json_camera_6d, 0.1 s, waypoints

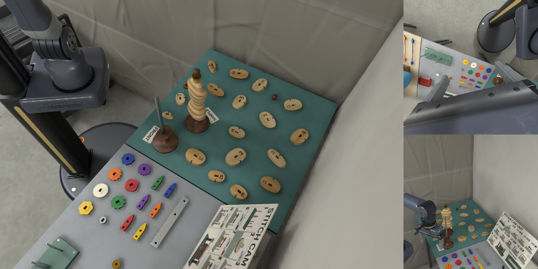R -515 -24 666, 0 53 85, -11 -85 52, 110. Base. Camera 986, 1 -53 -85
{"arm": {"position": [-0.515, -0.024, 0.666], "rotation": [-0.994, 0.089, -0.060, -0.108, -0.846, 0.523], "gripper": 0.110}, "base": [0.000, 0.000, 0.000]}

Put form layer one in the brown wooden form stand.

{"arm": {"position": [-0.515, -0.023, 0.666], "rotation": [-0.994, 0.088, -0.062, -0.108, -0.846, 0.523], "gripper": 0.110}, "base": [0.069, 0.045, -0.187]}
